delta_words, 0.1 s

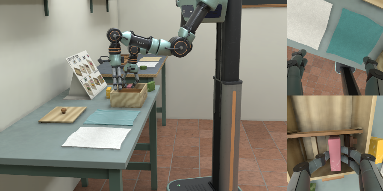R -99 482 2206, -14 99 2, -98 -14 14, 20, tips 0 -19 145, 12 18 146, -12 18 146. L -141 360 1696, 0 100 0, -16 0 99, 126, tips 0 75 145, 12 -74 147, -12 -74 147. Base. Camera 563, -1 24 97, 100 2 0

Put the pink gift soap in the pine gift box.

R down 4 tipaway 0 close 15t500512495i500491497m500490497 L right 0 tipaway 0 B500500500
